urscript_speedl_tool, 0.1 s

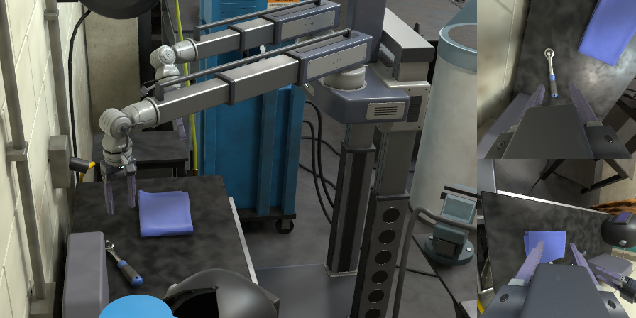R -134 915 1735, 28 81 -52, 7 -56 -83, 51. L -268 961 1419, 0 100 0, 82 -1 57, 49. Camera 1137, 2 50 87, 100 -4 0

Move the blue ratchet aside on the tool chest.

speedl(in_tool([0.008, -0.006, 0.007, -0.03, -0.06, -0.05]), a=5) # right
rq_move(92) # right
speedl(in_tool([0.010, -0.091, -0.001, 0.18, -0.04, -0.08]), a=5) # left
rq_move(99) # left
